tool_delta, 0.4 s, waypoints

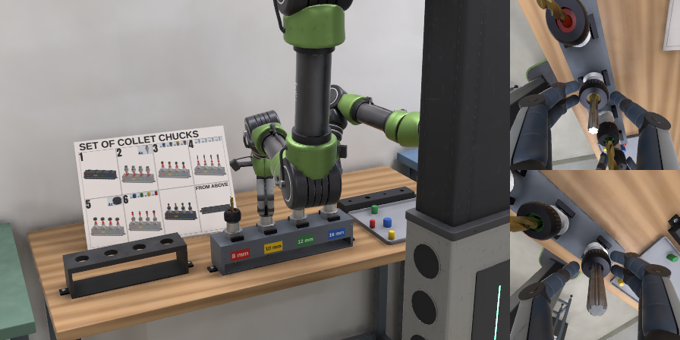R 168 720 1763, 0 100 0, 37 0 93, 44, tips 0 -31 145, 12 30 147, -12 30 147. L 3 722 1698, 0 100 0, -1 0 100, 44, tips 0 31 145, 12 -30 147, -12 -30 147. Base. Camera 1690, -1 35 94, 100 3 0

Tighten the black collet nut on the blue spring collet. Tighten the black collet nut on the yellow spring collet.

R500501500500500502476t500509501i500492500m500496500 L500499499500500502489t500498500i500508500m500510500 B500500500
